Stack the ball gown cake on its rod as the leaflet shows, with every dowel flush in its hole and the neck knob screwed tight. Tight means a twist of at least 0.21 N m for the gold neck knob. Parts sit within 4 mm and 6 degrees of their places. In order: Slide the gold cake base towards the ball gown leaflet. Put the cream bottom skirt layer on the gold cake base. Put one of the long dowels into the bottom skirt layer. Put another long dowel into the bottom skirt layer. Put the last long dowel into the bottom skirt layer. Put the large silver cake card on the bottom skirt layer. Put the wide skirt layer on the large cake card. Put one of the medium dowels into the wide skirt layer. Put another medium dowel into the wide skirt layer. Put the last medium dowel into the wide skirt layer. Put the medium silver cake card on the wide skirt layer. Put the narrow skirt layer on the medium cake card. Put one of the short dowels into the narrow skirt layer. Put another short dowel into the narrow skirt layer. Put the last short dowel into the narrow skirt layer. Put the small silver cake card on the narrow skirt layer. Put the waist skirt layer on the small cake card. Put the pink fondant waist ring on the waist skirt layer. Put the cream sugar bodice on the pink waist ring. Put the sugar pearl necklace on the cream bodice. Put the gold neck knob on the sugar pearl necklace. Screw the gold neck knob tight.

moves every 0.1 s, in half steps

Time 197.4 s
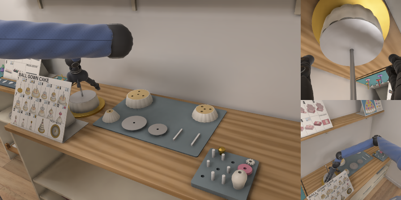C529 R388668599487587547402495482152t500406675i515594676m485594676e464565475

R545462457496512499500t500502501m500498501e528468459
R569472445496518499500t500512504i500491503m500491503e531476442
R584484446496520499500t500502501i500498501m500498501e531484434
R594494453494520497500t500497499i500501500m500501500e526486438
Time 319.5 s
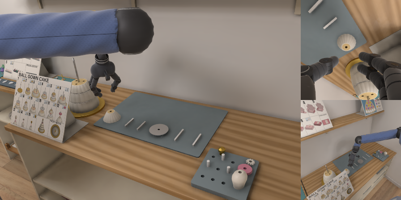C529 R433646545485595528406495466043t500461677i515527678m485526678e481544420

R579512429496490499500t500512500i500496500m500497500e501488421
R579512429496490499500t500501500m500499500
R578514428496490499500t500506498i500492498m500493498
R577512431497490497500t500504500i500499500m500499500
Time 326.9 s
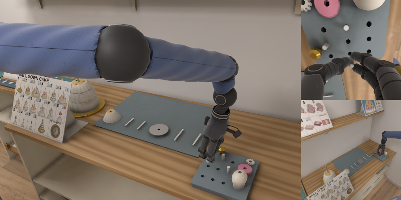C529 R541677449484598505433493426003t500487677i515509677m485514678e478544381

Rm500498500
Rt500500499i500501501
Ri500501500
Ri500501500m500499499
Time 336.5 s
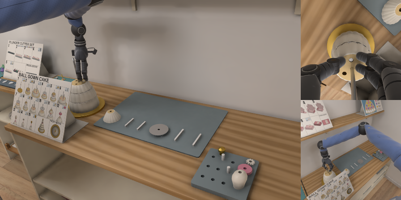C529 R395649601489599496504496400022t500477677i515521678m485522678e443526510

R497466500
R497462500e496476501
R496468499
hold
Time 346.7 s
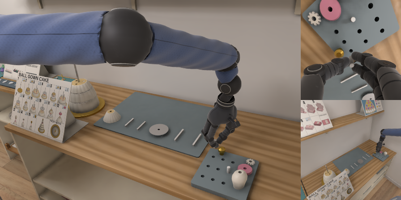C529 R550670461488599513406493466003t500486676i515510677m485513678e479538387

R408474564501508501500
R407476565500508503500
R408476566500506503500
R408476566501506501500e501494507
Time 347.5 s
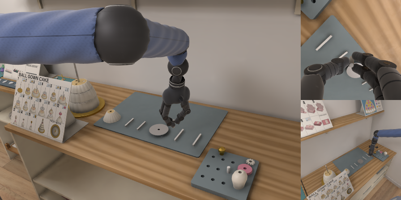C529 R509661490490599514403494477004t500486677i515511677m485513678e479535384

R407478565500506503500i500501500
R407478565501506501500t500501499
R407478568501506501500e508492543
R407478565501506501500e509490547
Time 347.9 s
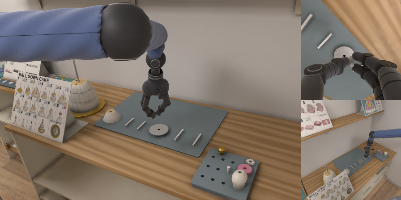C529 R490657504491599514402493481004t500486677i515512677m485513678e480535392

R407476565501506501500e508494548
R407480565501506501500m500498499e505498554
R406482566499506501500t500502499i500499500m500497499
R407480565499506501500
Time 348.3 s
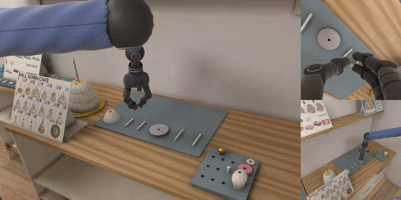C529 R470653518491599514401493486004t500486676i515512677m485513678e482534404

R407478565501506501500m500497499
R407478565501506501500i500499500
R407480565501506501500
R407480565500506500500
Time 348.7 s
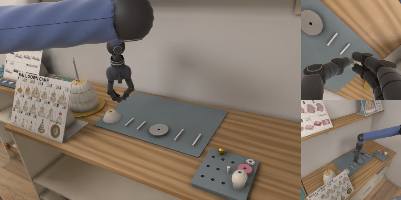C529 R451649533492598515401493491003t500486676i515511677m485513678e482534419

R407480565500504500500e493486588
R407478568501504501500t500501500i500501500e490482588
R407478568501506501500m500498499e487490587
R407482565500506500500e484498590
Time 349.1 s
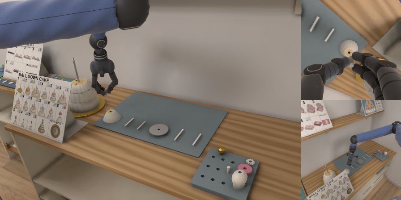C529 R434646545492598516400493494004t500486677i515511677m485513678e479531440

R410480568500506500500e479498596
R408484566501506501500e473502593
R410482568501506501500e470498593
R410484568500508500500
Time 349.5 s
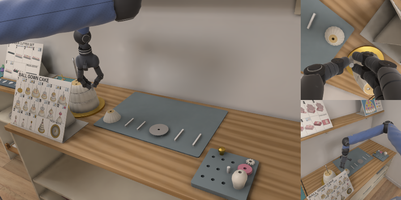C529 R412643562493598516400493499004t500486677i515512677m485513678e474530461

R410482571500508500500
R408492569500508500500
R413490574501506501500e450498595
R417494575501504501500e446500591
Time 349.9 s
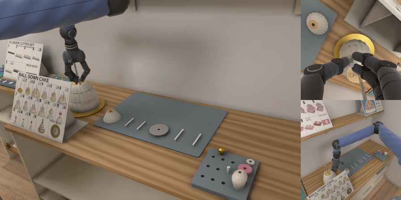C529 R393640577493599516400493505004t500486677i515512677m485513678e464530483

R432498568
R455506557501502499500
R478504538
R488504514
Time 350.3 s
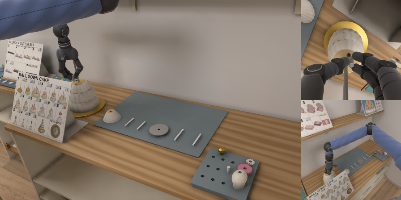C529 R383641590494599516400493507004t500486677i515512677m485513678e455531496

hold
hold
hold
hold
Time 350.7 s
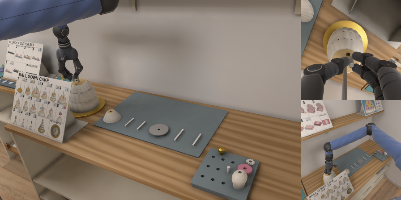C529 R383641590494598516400493507004t500486677i515512677m485513678e455531496

hold
R497500500
hold
hold
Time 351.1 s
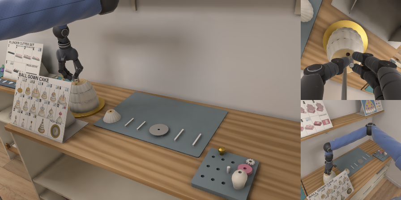C529 R383642590494598516400493507004t500486677i515512677m485513678e455531496

hold
hold
R501504501496500499500
R506510503490500498500
R506512503490500498500
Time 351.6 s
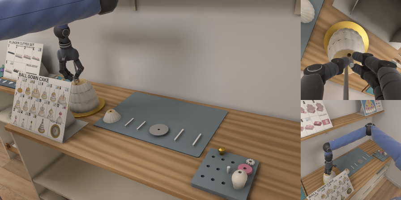C529 R384643591494599513400493507004t500486677i515512677m485513678e453531498

R504508501493500498500
R501502499496500499500
hold
hold
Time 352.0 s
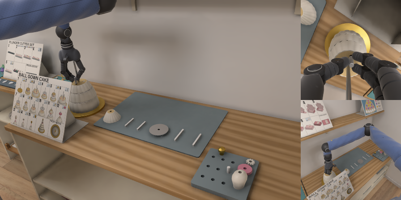C529 R385645591495599510400494507004t500486677i515512677m485513678e452532500

hold
R496500501
R496502501
R496504499
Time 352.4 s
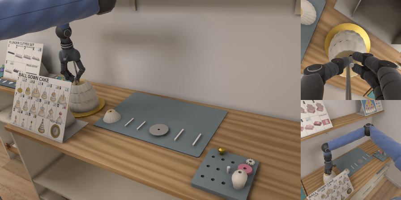C529 R385645591495599510400494507004t500486677i515512677m485513678e452532500

R496504499
R496506499
R496508499
hold
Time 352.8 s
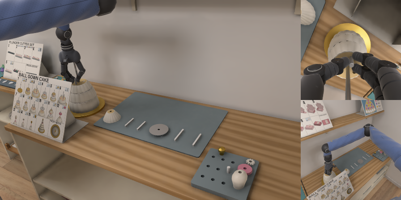C529 R385647591495599510400494507004t500486677i515512677m485513678e452533500

R497500500
hold
hold
R497506500
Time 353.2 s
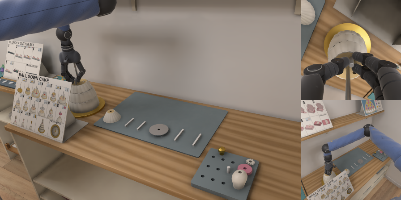C529 R385647591495599510400494507004t500486677i515512677m485513678e452533500

R497516500
hold
hold
R497498500
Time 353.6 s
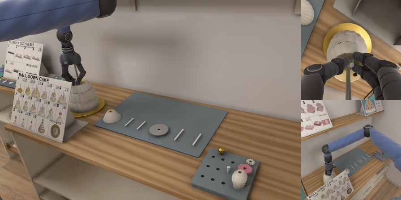C529 R385650591495599510400494507004t500486677i515512677m485513678e452535501

hold
Rt500501500m500499500
hold
Rt500499500i500501500m500501500
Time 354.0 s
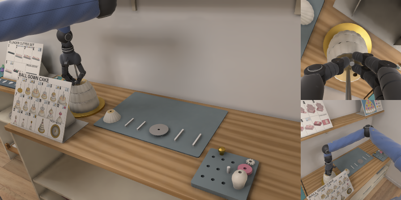C529 R385650591495599510400494507004t500486677i515512677m485513678e452535501

Rt500495500i500505500m500505500
Rt500491500i500509500m500509500
Rm500507500
Ri500505501
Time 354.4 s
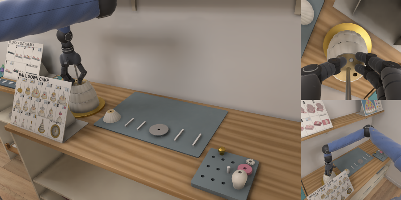C529 R385650591495599510400494507019t500478677i515520677m485520678e452535501

hold
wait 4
R496496499
R496484499
R497472500
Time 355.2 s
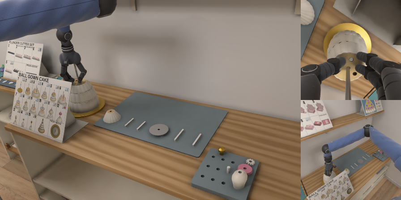C529 R385648591495599510400494507021t500477677i515521678m485521678e452534501

R499462499
R497462497
R496474499
hold
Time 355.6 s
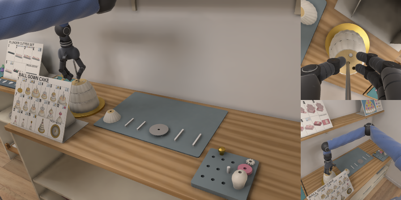C529 R385642591495599510400494507021t500477677i515521678m485521678e452531500

hold
hold
R519496471500502500500e522496473
R539496440500506500500e543494441
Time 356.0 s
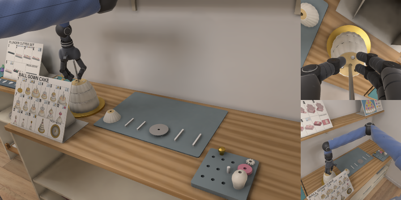C529 R388642587495599510400495508021t500477677i515521678m485521678e454530498

R559498420501518501500
R569506416500528500500
R576504421500532500500
R575508425500532500500
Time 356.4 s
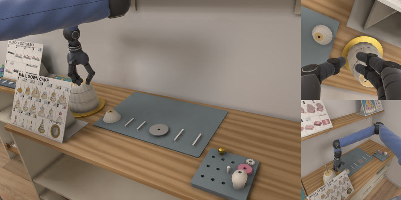C529 R404643570497599511404494528021t500477677i515521678m485521678e466532479

R575510425500532500500e544508405
R576510423500532500500e538504404
R578508425500530500500e536510402
R578508425500528500500e533512399
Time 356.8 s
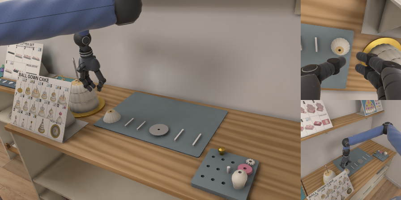C529 R419646556499599512412494547021t500477677i515521678m485521678e475533458

R579510426501528499500e527512401
R579512426501528499500e524510401
R579512426500528500500e519508401
R582512426499528499500e516508404
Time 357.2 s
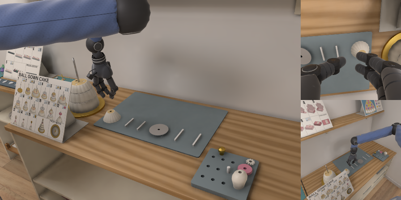C529 R439649538502599513425493566021t500477677i515521678m485521678e480535436

R580512428499526499500e511510405
R580512428501526499500e507510401
R580512428501528499500e504508404
R580512428500528497500e501510410
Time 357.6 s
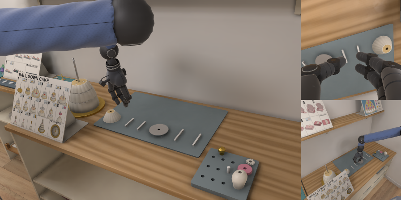C529 R455652524505599513438493578021t500477677i515521678m485521678e482536416

R580512428499526499500e499506415
R580512428500526500500
R579512429501526499500
R580514428500528497500
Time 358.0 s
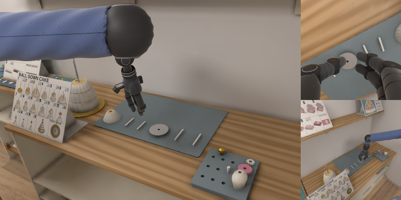C529 R473655509507599512455493589021t500477677i515521678m485521678e481538398

R580512428500528497500
R580512428500526497500e488502436
R580514428500526497500e488500442
R580514431501528499500e488500447
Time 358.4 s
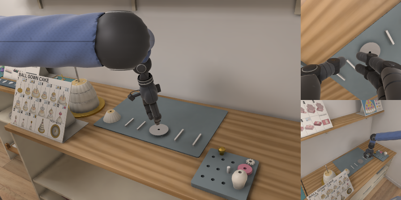C529 R492659493511599510474493596021t500477677i515521678m485521678e479538384

R580514428501528499500
R580510428500528497500
R579514426499528499500
R582514429500528497500
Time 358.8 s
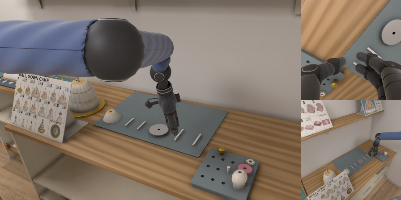C529 R512663476513599507497493600021t500477677i515521678m485521678e476539373

R580516431500528497500
R580516428500530497500
R580516428500530497500e496500487
R579518429500532497500
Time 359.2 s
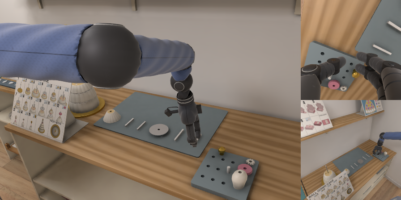C529 R530668460515599504519493598021t500477677i515521678m485521678e474540368

R578520431500532497500
R577524431500532497500
R577528433500526497500
R570532437499518499500
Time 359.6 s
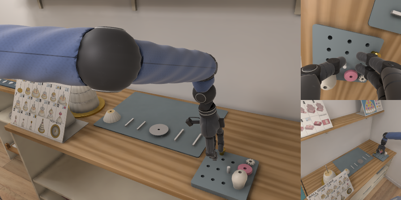C529 R546673447516599501538493592021t500477677i515521678m485521678e474541367

R552534453500510497500
R527532471
R510518487
R500502497
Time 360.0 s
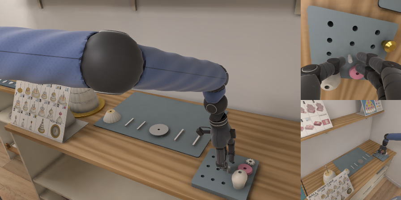C529 R554680440516599500542493590021t500477677i515521678m485521678e474543369

hold
R497494500499500499500
R497496500
hold
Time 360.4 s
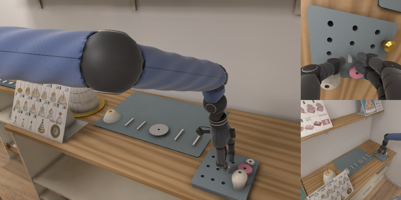C529 R554680440517599500542493590021t500477677i515521678m485521678e474543369

R496500499
R497510497e505502517
R499520496
R499522499
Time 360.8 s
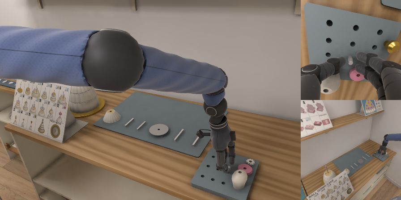C529 R554684440517599499542493590021t500477677i515521678m485521678e475543371

R496522499
hold
R496500499
hold
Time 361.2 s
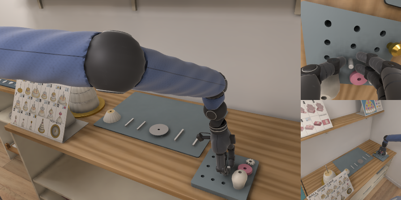C529 R554686440517599500542493590021t500477677i515521678m485521678e475545372

hold
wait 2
R497494500
hold
hold
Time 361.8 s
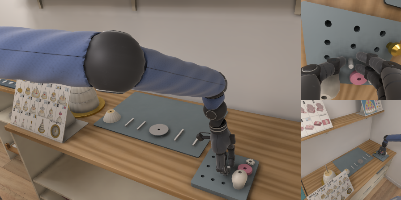C529 R554686440517599500542493590021t500477677i515521678m485521678e475545372

hold
Rt500505500i500494500m500495500
hold
Rt500505500i500494500m500495500
Rt500505500i500495500m500495500
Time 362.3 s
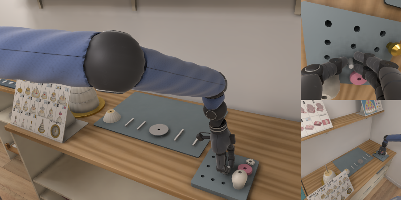C529 R554686440517599500542493590012t500482677i515516678m485517678e475545372

Rt500507497i500494498m500494498
Rt500502500i500498500m500497500
hold
Rt500501500i500499500m500498500
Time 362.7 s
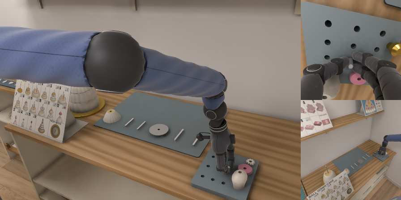C529 R554686440517599500542493590005t500485677i515512678m485514678e475545372

Rt500506497i500495498m500495498
Rt500507497
Rt500504498i500498499m500496498
Rt500503499i500499500
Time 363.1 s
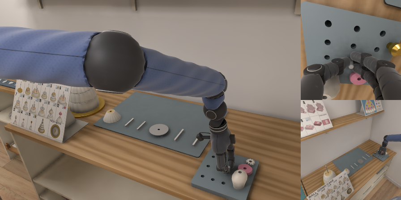C529 R554686440517599500542493590001t500487675i515508676m485514678e475545372

R499490499
R499482499
R496474499
R496470499t500502500i500501500
